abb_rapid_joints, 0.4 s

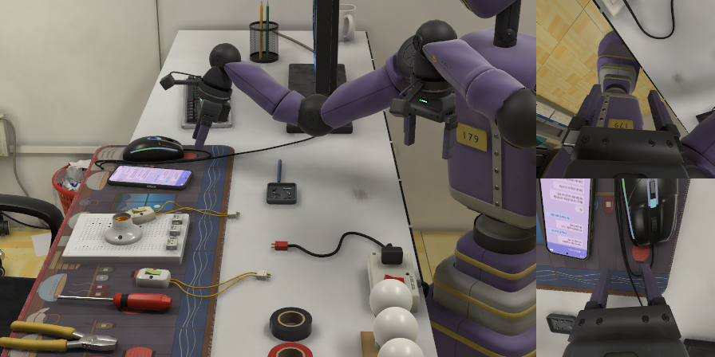R joints 46 42 57 68 2 -104 149, 297 -564 53, 30 -17 -94, -57 -82 -4, 44. L joints 113 12 -71 120 112 -102 112, 243 -22 194, -2 0 -100, 0 -100 0, 68. Torso joints 202. Camera 1357 788 784, -61 -66 -43, -73 68 -1
T_ROB_R: MoveAbsJ [45.8,42.4,56.9,68.1,2.0,-104.0,148.9], vmax, fine, tool0;
T_ROB_R: g_MoveTo 43.9;
T_ROB_L: MoveAbsJ [112.6,12.1,-71.2,119.7,111.8,-101.6,111.9], vmax, fine, tool0;
T_ROB_L: g_MoveTo 68.0;
Set_torso [201.7];

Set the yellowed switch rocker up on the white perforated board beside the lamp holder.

T_ROB_R: MoveAbsJ [44.8,50.3,62.7,52.6,0.6,-93.3,149.1], vmax, fine, tool0;
T_ROB_L: MoveAbsJ [112.6,12.2,-71.2,119.7,111.8,-101.7,111.8], vmax, fine, tool0;
